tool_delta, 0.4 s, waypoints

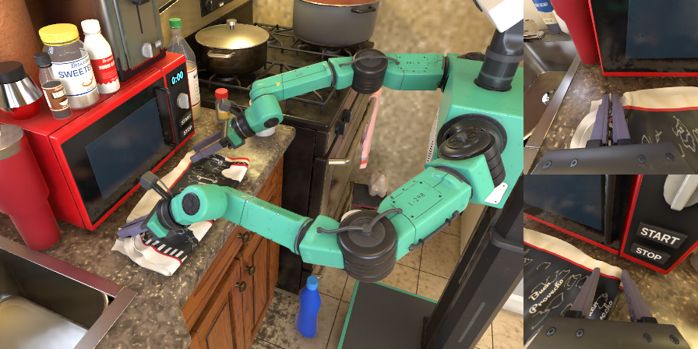R -178 600 849, -85 53 -3, -3 0 100, 40. L -290 600 562, -80 56 22, 26 0 96, 4. Camera 622, 0 62 78, 100 0 0

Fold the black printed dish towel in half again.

R495500504500500500500 L496500502500500500496
